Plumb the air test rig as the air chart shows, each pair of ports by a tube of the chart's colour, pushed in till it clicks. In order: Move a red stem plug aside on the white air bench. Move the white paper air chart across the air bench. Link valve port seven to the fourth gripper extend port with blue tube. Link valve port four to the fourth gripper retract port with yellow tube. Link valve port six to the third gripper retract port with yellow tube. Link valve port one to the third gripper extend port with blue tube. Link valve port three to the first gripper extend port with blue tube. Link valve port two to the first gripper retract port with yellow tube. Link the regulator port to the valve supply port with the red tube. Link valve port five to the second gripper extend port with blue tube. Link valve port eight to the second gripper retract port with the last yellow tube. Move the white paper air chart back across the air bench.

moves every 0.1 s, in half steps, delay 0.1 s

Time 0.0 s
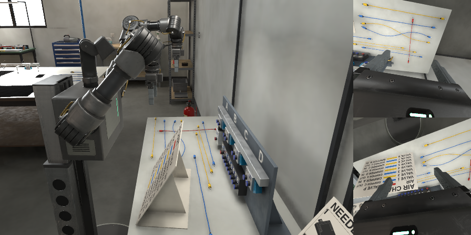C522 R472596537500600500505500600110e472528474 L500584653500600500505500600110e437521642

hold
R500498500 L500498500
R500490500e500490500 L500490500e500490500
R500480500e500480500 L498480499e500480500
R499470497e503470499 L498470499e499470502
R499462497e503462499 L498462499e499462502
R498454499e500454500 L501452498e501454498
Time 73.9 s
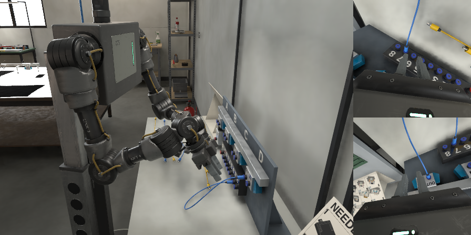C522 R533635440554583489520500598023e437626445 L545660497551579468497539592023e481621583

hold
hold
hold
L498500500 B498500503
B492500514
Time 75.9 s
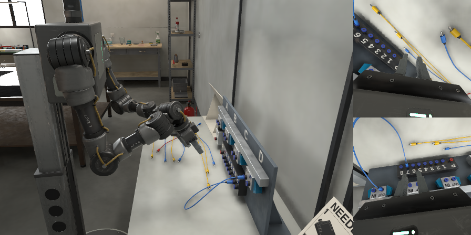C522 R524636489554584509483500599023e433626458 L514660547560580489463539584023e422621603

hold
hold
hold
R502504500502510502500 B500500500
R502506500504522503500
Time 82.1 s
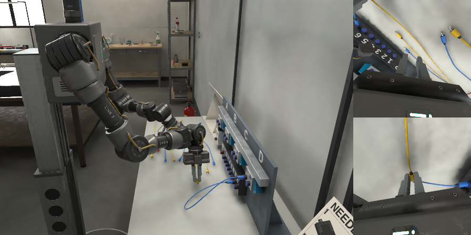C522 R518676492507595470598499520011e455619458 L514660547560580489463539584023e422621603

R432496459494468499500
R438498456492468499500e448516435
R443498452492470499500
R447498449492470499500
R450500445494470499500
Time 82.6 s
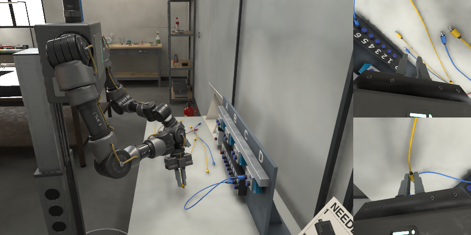C522 R502675481517593468589500545011e442622440 L514660547560580489463539584023e422621603

R453500442494470497500
R454498436494470497500
R455498430494470497500
R459500429494474497500
R464500431496478497500
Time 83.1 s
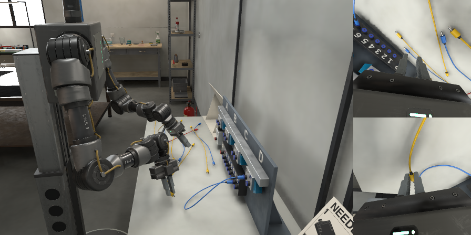C522 R491674465527591469575500566011e432618419 L514660547560580489463539584023e422621603

R473500441498482498500
R481500454498488498500
R490500474
R496500489
hold
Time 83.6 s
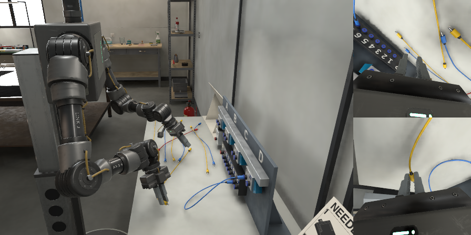C522 R487674456532590470569500573011e429613407 L514660546560580489463539584023e422621603

hold
hold
L500502510504490503500
L502508525509480508500
L508512550512472512500
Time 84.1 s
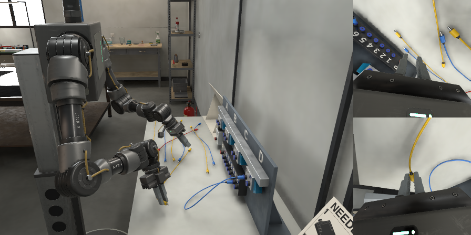C522 R487674456532590470569500573011e429613407 L514661549558581495457536583023e424620604

L511518573514470512500
L513522593514466512500
L512528603516464513500
L511532595516464515500
L509534582516466515500
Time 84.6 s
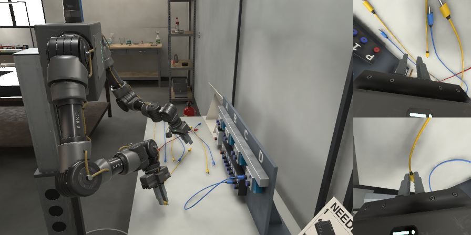C522 R487674456532590470569500573011e429613407 L517667570547586521432520570023e431617607

L506534562516466515500
L504534549516466513500
L502528535514468512500
L498522522513472510500
L498514512509478508500
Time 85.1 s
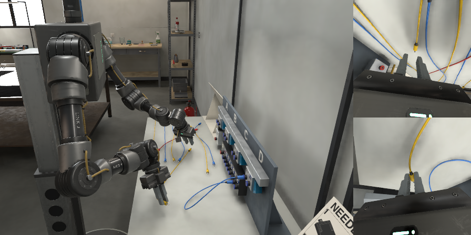C522 R487674456531590470569500573011e429613407 L518674582529586542414504550023e440614602

L497510506507486507500
hold
L500502500502498502500
hold
hold
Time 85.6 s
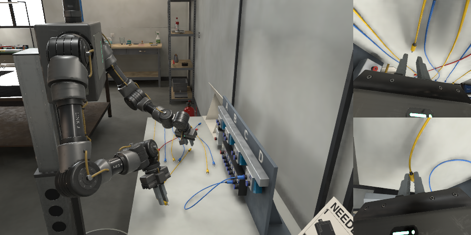C522 R487674456532590470569500573011e429613407 L518676582523586546411500545023e442613598

hold
L498514500500498500500
L496528497
L497538495500498500500
L499536496498498500500
L500530500
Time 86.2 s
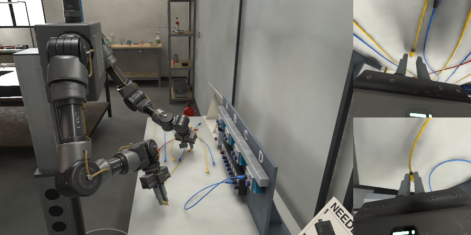C522 R487674456531590470569500573011e429613407 L517682582522586546410500543023e442614595

L500520500
L500510500
hold
hold
L500500500500500500476
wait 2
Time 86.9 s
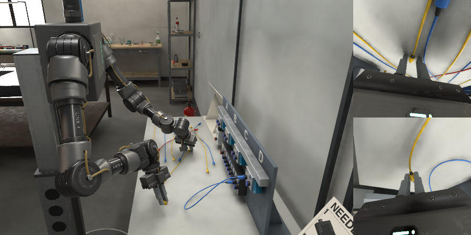C522 R487674456532590470569500573011e429613407 L517685582522586546410500543023e442614593

hold
hold
hold
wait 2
R521480507500490500500 L498486500
R544458515500480498500 L498472498500502498500
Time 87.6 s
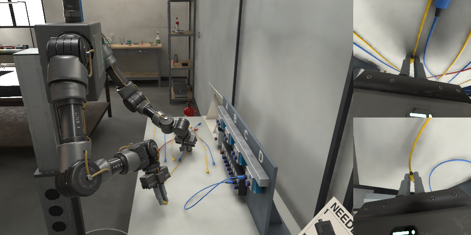C522 R487674456532590470568500573011e429613408 L517685582522586546410500543011e442614593

R561438524500470498500 L503456494503510496500
R564428529499466496500 L506448491505520495500
R566422531499462496500 L514434490505530493500
R564426533499462496500 L518428487505536493500
R562434532499462496500 L523430481505538493500
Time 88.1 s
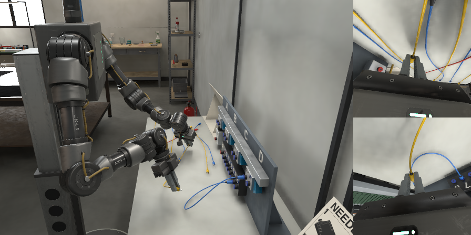C522 R502658462540590480546499589011e426620420 L519672580533584544418503557011e442612604

R564438533499462496500 L524436478508540491500
R568442533499462494500 L520444475508540491500
R571448536499462494500 L519448473508538491500
R577450535497462491500 L515456468506538491500
R582454533497464491500 L516458464508538489500
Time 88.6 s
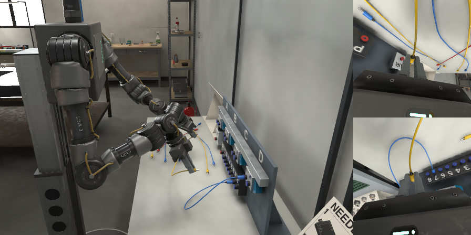C522 R518644470548588495515498599011e430625442 L524657574552578535441504581011e445607613

R586456530497466491500 L514464462508538489500
R585460528497466493500 L515462460508538489500
R571464524499472494500 L510464461508538489500e518472527
R550472518499478494500 L507466467506536489500e518470529
R527482508 L506470473506530491500e514476525
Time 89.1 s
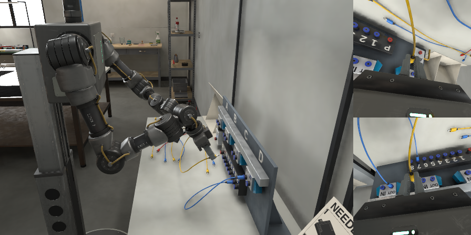C522 R538634477552585507487499599011e442623463 L527648564568570520470502596011e450600620

R510492502 L505476481503522494500e507486517
L502486488502512498500e503494509
Le499498504
hold
hold
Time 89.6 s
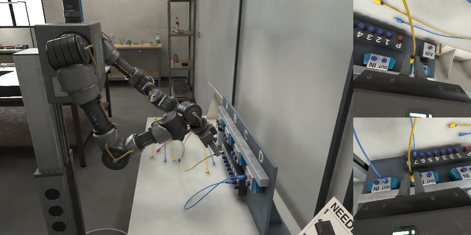C522 R540633478553584509484500599011e444623463 L528644561573568512484500599011e451598622

hold
hold
hold
B500500491
B499500474
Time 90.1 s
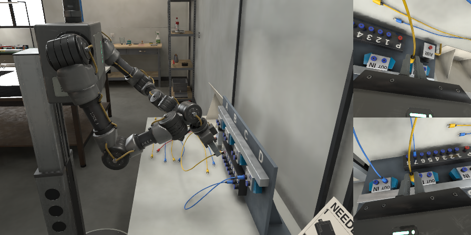C522 R540633478553584509484500599011e443623463 L528644561573568512484500599011e452598622

L500500498 B498500456
R499500494 L501498494 B498500444
B498500440
B498500443
B498500454
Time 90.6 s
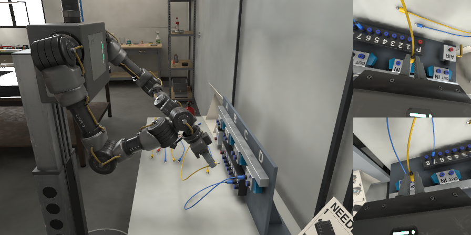C522 R530633450554584499502500600011e431623454 L533644534574568499501500600011e470598607

B499500472
hold
R503500506 L501500506
R502500504
hold
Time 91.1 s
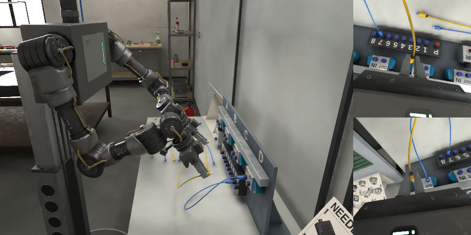C522 R524633441554584495509500600011e427623451 L533644525573568494508500600011e474598603

L498500498
hold
hold
hold
R528506497495498510500 L513526485495498509500
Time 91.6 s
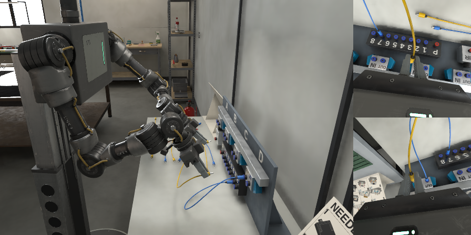C522 R524633441554584495509500600011e427623451 L533644525573568494508500600011e474598603

R559510491492496519500 L527554467489496517500
R589512482486492527500 L540582454484492526500
R601516479485490531500 L550590447482490528500
R588522498482490528500 L544590448483492530500
R564532518484490522500 L532580453484494526500
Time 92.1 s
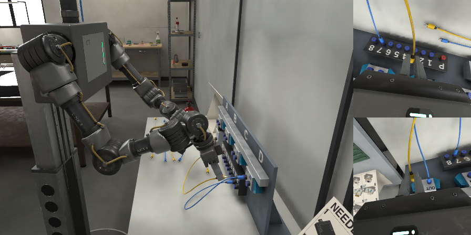C522 R542636438537592489503511599011e452610441 L542660516561578490502511599011e465610583

R534534525487492515500 L519558468488494519500
R516528521493496511500 L512538481491496513500
R503518512496498504500 L507520491
R501508506 L504510496
R500502502
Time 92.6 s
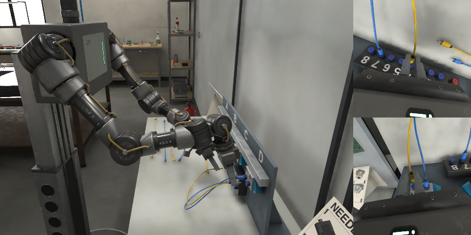C522 R549643443528594483497519598011e459605440 L546671510551585485497519598011e465609572

hold
hold
R506498495500500502500 L507500507500500502500
R513498491 L513502511498500504500
R519498492498500502500 L519502510498500504500
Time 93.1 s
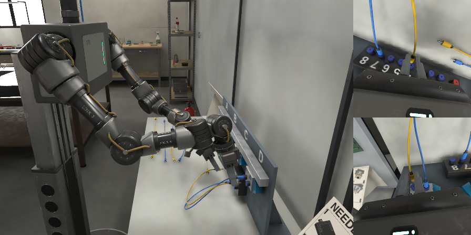C522 R550642442527595483496519598011e460603440 L547671511550585485496519598011e466608572

R520500496 L518502504
R522498498 L520500502
R520498500 L520500502e519484492
R522498502 L522498502
R526498502 L524498500
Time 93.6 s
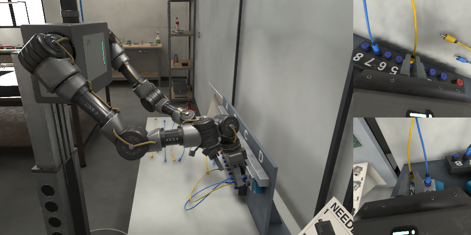C522 R555642441526595482496520598011e465599440 L552672511549586485496519598011e470605570

R528500501 L528498499
R530500501 L530498499
R526500502 L528498499
hold
hold
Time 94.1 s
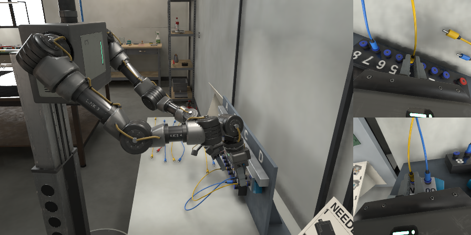C522 R557642441525595482496520598011e468595440 L554672512548586485496519598011e472603567

R508500501 L508498497
R498500500 L498498498
R496500500 L494498499
hold
L496498498
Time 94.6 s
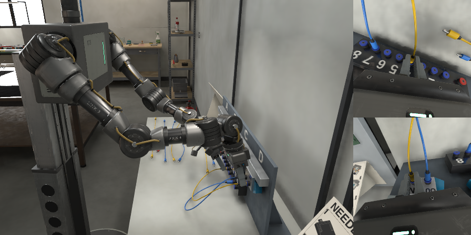C522 R557642441526595482496520598011e466598440 L554672512550586485496520598011e471604570

hold
hold
hold
R496498502502500500514 L496498498500500500515
R496498502502500500512 L496498498500500500513
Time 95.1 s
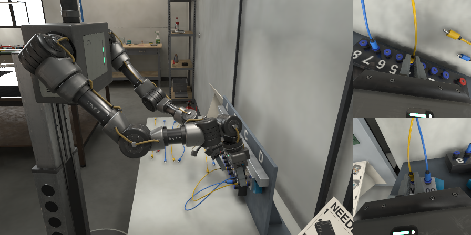C522 R556642441527595482497519598011e466598440 L554672512550585485496519598011e471604569

hold
hold
hold
hold
hold
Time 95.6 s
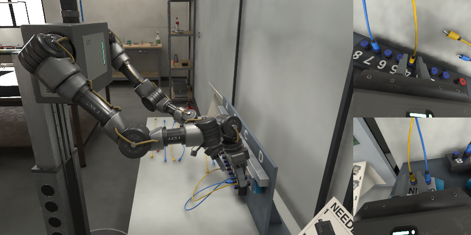C522 R556642442527595483497519598023e465598440 L553672511550585485496519598024e470605569

hold
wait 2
R500500500
hold
hold
R496480502 L494482505
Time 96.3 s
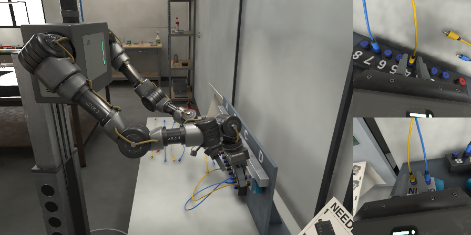C522 R556642442527595483496519598023e465598440 L553672511550585485496519598024e470605569

R488464505 L487466509
R463464507499508494500 L484460524504496500500
R430478506501516488500 L487468539506490501500
R406494502502520482500 L491476553508486501500
R395504497504522480500 L492482565510484501500
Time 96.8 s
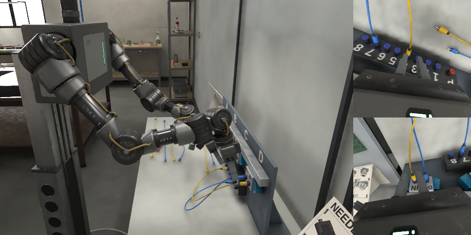C522 R545636443532593481506518598023e454608439 L551664518550586491491516598024e468607576

R391514498504526480500 L492488571510484501500
R394518500504526478500 L494490573510484501500
R396526501504526476500 L492494573510484501500
R398534501504526474500 L491494573510484501500
R408546500504526476500 L490492569510486499500
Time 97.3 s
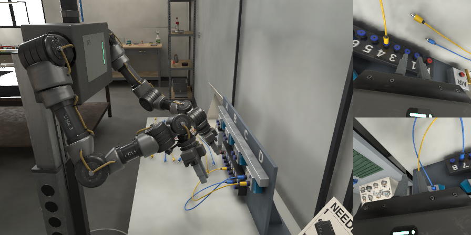C522 R519641443546585475530511595023e428618423 L548662536550587505477508597024e464610585

R416558500504524476500 L492494567508488499500e494500541
R428566498504520480500e512424368 L493498559508490499500
R438566498502516482500e545416400 L498500550506490501500
R446560499503514486500e563424438 L498500540506490501500
R451548496503512490500e561436464 L499498536504492502500
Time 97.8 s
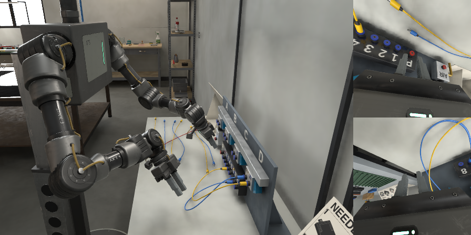C522 R502655443556576468547503588023e434600394 L547661550549586515468502595024e463610593

R459534496503508494500 L498498526504494500500
R478516496502504498500
L498498502
hold
hold
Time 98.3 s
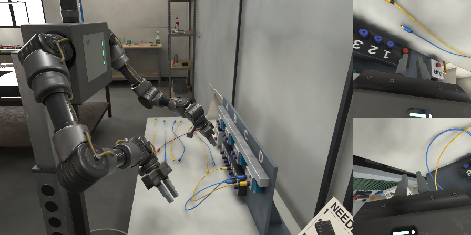C522 R496659442557575467550500587023e440594392 L547660553548586517466500594024e463610595

hold
B499500505
B496500515
B493500526
R498498504 L496498504 B490500535
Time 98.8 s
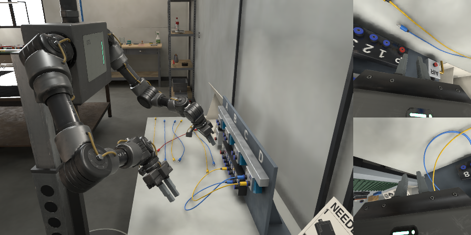C522 R498659446558575469546500589023e443594394 L544661559548586519462500593024e458610598

B487499545
L498500504 B484499554
R500500502 B482499562
L498500502 B481499567
R500498502 L498498502 B479499573
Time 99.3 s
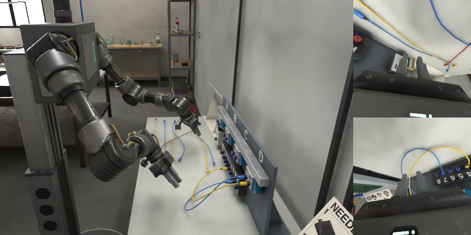C522 R502659471563575482527500596023e458594408 L523661591543586529444500583024e431610611

B478498576
B477498581
B477498581
B477498578
B478498578
